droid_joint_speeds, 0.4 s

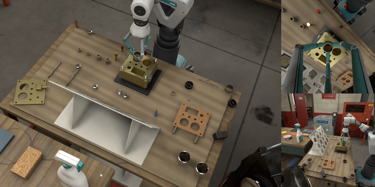R joints 132 26 -82 128 121 -91 -1, 432 20 131, 0 -1 -100, -26 97 -1, 33, tips 0 -24 199, 19 11 199, -20 11 199. Torso joints 155. Base. Camera 1303 465 1250, -51 -24 -83, -51 86 7

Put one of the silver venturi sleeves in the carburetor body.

[-0.03, 0.00, -0.03, 0.04, -0.05, 0.03, 0.02, 0.90, 0.000, 0.000, 0.000, 0.000, 0.000, 0.000, 0.000, 0.000, 0.000, 0.000, 0.000, 0.000, 0.000]
